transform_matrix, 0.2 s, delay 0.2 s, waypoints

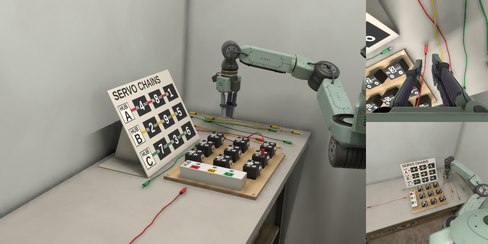R 700 -170 109, 0 0 -100, -44 -90 0, 22. Base. Camera 175 1448 604, 38 -87 -30, -91 -41 3
matrix: 0.896 -0.444 -0.002 0.700 -0.444 -0.896 0.002 -0.170 -0.003 -0.001 -1.000 0.109; gripper: 0.022
base: 0.000 0.000 0.000

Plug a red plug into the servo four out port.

matrix: 0.834 -0.552 -0.005 0.707 -0.552 -0.834 0.003 -0.170 -0.006 0.000 -1.000 0.076
